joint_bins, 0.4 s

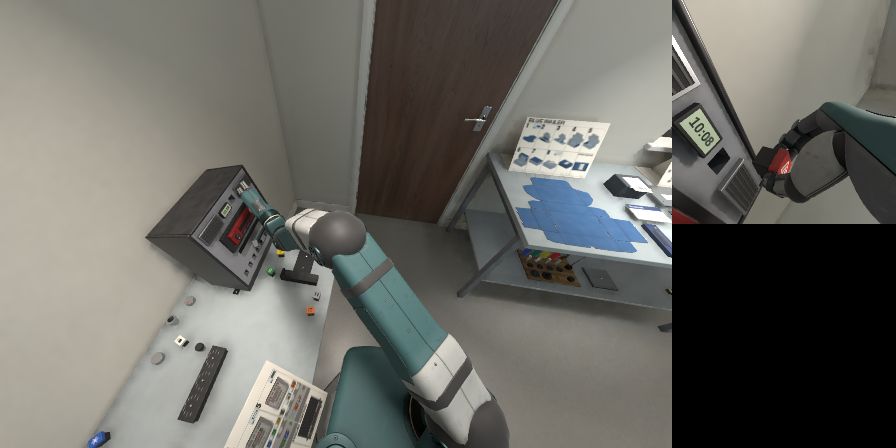R joints -57 56 86 -68 -10, 481 662 360, 60 72 -35, 8 38 92, 24, tips 15 27 124, 21 65 125, 4 68 125. Torso joints 707. Base. Head 16 50. Camera 14 195 894, 61 18 -77, 28 -96 0

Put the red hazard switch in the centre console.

125 146 107 131 128 26 128 128 128 128 128 128 128 128 128 128 128 128 128 128 128
